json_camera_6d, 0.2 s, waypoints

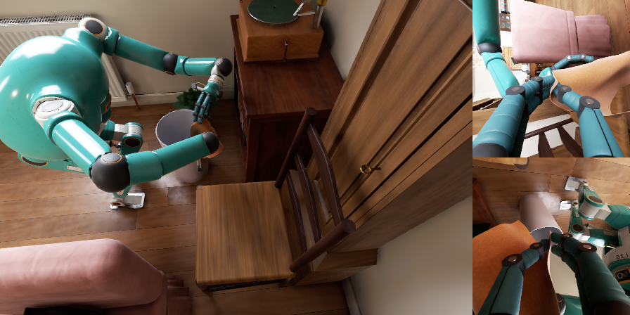R -184 -21 1040, -40 10 91, -91 8 -41, 0, tips 0 -10 147, 12 6 148, -12 7 148. L -138 -142 966, -37 90 -22, 10 27 96, 0, tips 0 7 146, 12 -3 146, -12 -4 148. Camera 1502, 0 -55 -84
{"right": {"position": [-0.184, -0.021, 1.040], "rotation": [0.118, 0.991, -0.059, -0.907, 0.083, -0.413], "gripper": 0.000, "thumb": [0.000, -0.010, 0.147], "index": [0.012, 0.006, 0.148], "middle": [-0.012, 0.007, 0.148]}, "left": {"position": [-0.138, -0.142, 0.966], "rotation": [-0.922, -0.335, 0.193, 0.102, 0.271, 0.957], "gripper": 0.000, "thumb": [0.000, 0.007, 0.146], "index": [0.012, -0.003, 0.146], "middle": [-0.012, -0.004, 0.148]}}

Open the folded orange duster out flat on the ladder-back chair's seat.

{"right": {"position": [-0.175, -0.009, 1.024], "rotation": [0.106, 0.989, -0.098, -0.928, 0.063, -0.366], "gripper": 0.000, "thumb": [0.000, 0.019, 0.130], "index": [0.012, -0.016, 0.136], "middle": [-0.012, -0.016, 0.136]}, "left": {"position": [-0.132, -0.136, 0.961], "rotation": [-0.935, -0.314, 0.163, 0.079, 0.265, 0.961], "gripper": 0.000, "thumb": [0.000, -0.019, 0.131], "index": [0.012, 0.015, 0.136], "middle": [-0.012, 0.019, 0.135]}}
